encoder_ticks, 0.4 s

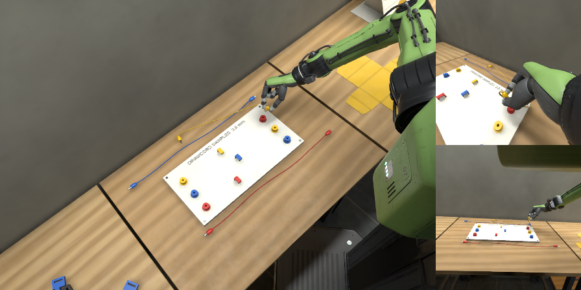R joints -43 67 90 12 103, 353 -439 116, 26 50 -83, 93 -36 8, 3, tips 14 33 124, 17 57 126, 7 45 65, -10 42 58. Torso joints 836. Base. Camera 369 298 1104, 12 -49 -86, -99 -13 -6
1559,2812,3069,2182,3222,3,14,33,124,17,57,126,7,45,65,-10,42,58,836,0,0,2048

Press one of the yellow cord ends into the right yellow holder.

1545,2795,3024,2337,3277,0,15,40,122,17,50,124,7,45,64,-10,42,57,836,0,0,2048
